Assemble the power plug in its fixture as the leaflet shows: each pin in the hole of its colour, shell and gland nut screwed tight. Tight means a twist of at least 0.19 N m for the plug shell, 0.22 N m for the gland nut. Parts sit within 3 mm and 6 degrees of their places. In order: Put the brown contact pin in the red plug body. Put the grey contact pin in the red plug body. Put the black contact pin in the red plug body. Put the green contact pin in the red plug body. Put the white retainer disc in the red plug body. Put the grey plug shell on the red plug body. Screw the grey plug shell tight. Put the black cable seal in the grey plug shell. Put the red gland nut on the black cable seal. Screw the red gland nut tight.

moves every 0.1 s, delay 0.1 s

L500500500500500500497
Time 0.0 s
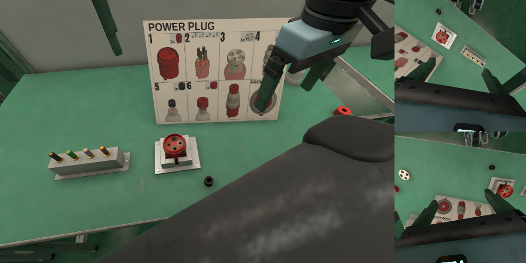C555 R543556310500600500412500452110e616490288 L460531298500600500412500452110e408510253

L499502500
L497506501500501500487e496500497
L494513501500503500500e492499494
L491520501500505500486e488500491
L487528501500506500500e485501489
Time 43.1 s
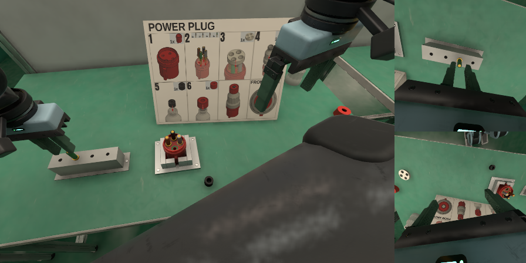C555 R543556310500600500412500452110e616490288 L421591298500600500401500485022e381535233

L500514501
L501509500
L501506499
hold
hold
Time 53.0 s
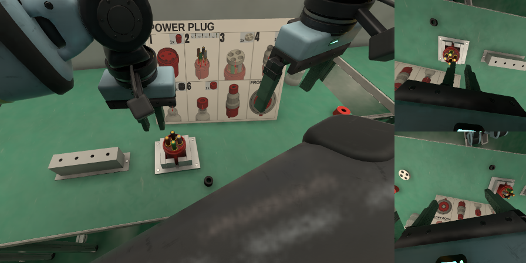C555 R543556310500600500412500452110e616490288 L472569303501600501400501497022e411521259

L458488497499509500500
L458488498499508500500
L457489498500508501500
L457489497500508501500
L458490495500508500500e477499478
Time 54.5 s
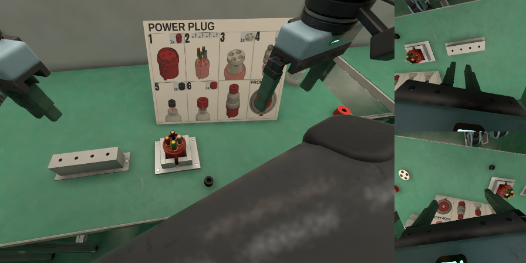C555 R543556310500600500412500452110e616490288 L432559300500600500403500523022e388521239

R506502503
R511503505
R515504507500500500496
R520505509
R526505511500500500492
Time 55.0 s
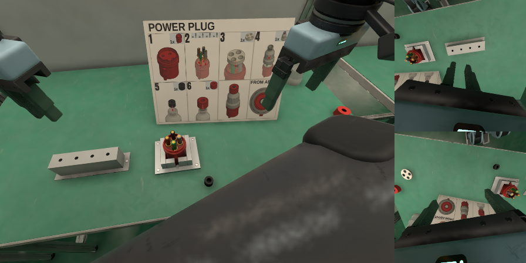C555 R549558313500600500412500452106e623497288 L432559300500600500403500523022e388521239

R531507514
R535509516500500499497
R535510515e522539493
R533510513500500499497e517517482
R535512512e512499473
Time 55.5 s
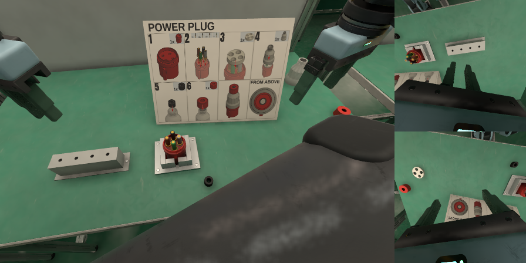C555 R567562321499600499412499452096e634515283 L432559300500600500403500523022e388521239

R539514511501500499496
R539516509
R539516508500501500497
R538518506
R537519504501500499497
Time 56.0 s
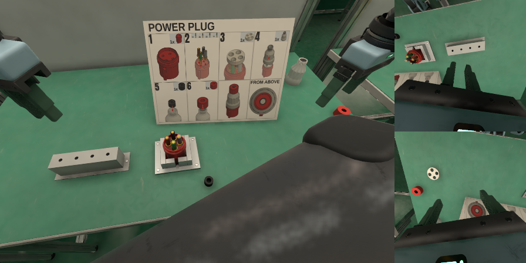C555 R587571326499600500412499452089e638511268 L432559300500600500403500523022e388521239

R537520501
R537520500500500500496
R536522499500500500500
R534525500500500499497
R528529500
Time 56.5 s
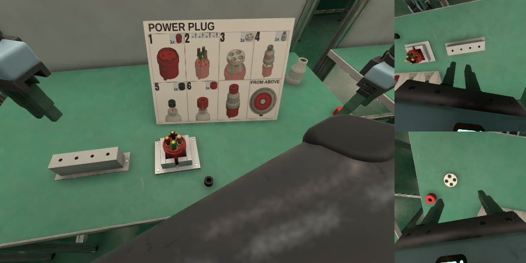C555 R607583326500600500412500452079e639509258 L432559300500600500403500523022e388521239

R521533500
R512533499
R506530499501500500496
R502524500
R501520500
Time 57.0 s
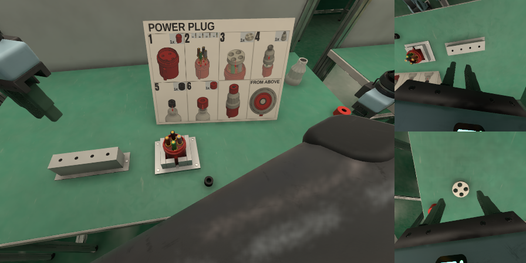C555 R613600326500600500412500452075e640512261 L432559300500600500403500523022e388521239

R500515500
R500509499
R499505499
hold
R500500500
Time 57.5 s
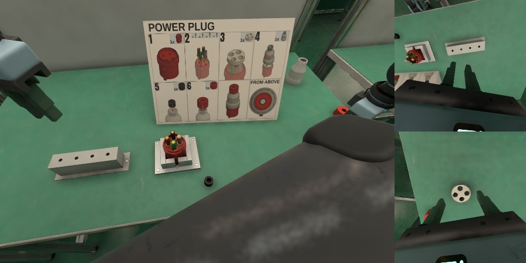C555 R613604325500600501412500452075e640513263 L432559300500600500403500523022e388521239

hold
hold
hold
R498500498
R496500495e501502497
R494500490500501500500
